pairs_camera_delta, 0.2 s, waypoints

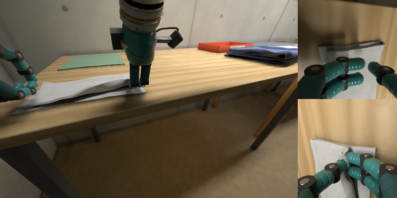R -38 -55 300, -16 44 88, 26 88 -39, 0, tips 0 -8 147, 12 7 146, -12 8 146. L -257 -14 235, -17 44 88, -25 -89 39, 7, tips 0 39 146, 12 14 134, -12 15 134. Base. Head -20 32. Camera 149, 0 -85 -53

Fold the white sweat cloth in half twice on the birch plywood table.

R: thumb thumb_x=+0 thumb_y=-14 thumb_z=-1 index index_x=+0 index_y=-24 index_z=-13 middle middle_x=+0 middle_y=-23 middle_z=-12 | L: grip=-1 thumb thumb_x=+0 thumb_y=-1 thumb_z=+0 index index_x=+0 index_y=+0 index_z=+1 middle middle_x=+0 middle_y=+0 middle_z=-1 | base forward=+0 left=+0 turn_left=+0.0
